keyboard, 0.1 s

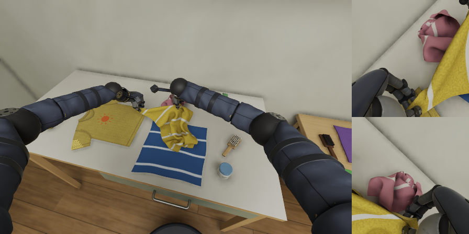R 10 538 548, 0 100 0, 10 0 99, 5, tips 14 39 123, 23 59 125, 5 58 124, -10 43 56, -22 41 51. L -197 584 571, 0 100 0, -41 0 -91, 1, tips 21 -40 123, 23 -58 125, 5 -54 124, -10 -43 56, -22 -42 51. Base. Head 0 49. Camera 652, 0 75 66, 100 0 0

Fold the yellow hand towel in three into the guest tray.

R> a2 r8 w3 x5 L> x1
